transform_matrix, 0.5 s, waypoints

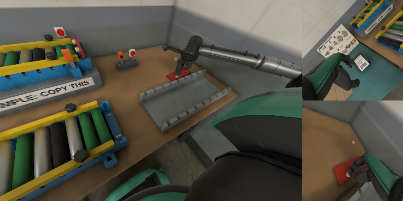R 478 -466 888, 4 -3 -100, 64 -76 4, 0, tips 15 45 123, 24 50 125, 7 52 125, -10 43 56, -22 42 51. L 272 561 1062, 1 0 -100, -98 19 -1, 46, tips 15 -16 124, 24 -78 126, 7 -77 125, -10 -40 66, -22 -39 59. Base. Head -32 42. Camera 143 -42 1245, 50 -40 -77, -52 -85 9
right matrix: 0.763 0.645 0.036 0.478 0.646 -0.763 -0.028 -0.466 0.010 0.044 -0.999 0.888; gripper: 0.000; thumb: 0.015 0.045 0.123; index: 0.024 0.050 0.125; middle: 0.007 0.052 0.125; ring: -0.010 0.043 0.056; little: -0.022 0.042 0.051
left matrix: -0.193 -0.981 0.010 0.272 -0.981 0.193 -0.004 0.561 0.002 -0.011 -1.000 1.062; gripper: 0.046; thumb: 0.015 -0.016 0.124; index: 0.024 -0.078 0.126; middle: 0.007 -0.077 0.125; ring: -0.010 -0.040 0.066; little: -0.022 -0.039 0.059
base: 0.000 0.000 0.000
head: -0.559 0.733

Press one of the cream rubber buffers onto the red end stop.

right matrix: 0.768 0.639 0.033 0.479 0.640 -0.768 -0.031 -0.468 0.006 0.045 -0.999 0.886; thumb: 0.016 0.058 0.118; index: 0.022 0.043 0.122; middle: 0.006 0.046 0.122; ring: -0.011 0.043 0.056; little: -0.021 0.042 0.051
left matrix: -0.194 -0.981 0.009 0.274 -0.981 0.194 -0.003 0.559 0.001 -0.009 -1.000 1.063; thumb: 0.015 -0.017 0.124; little: -0.021 -0.039 0.059
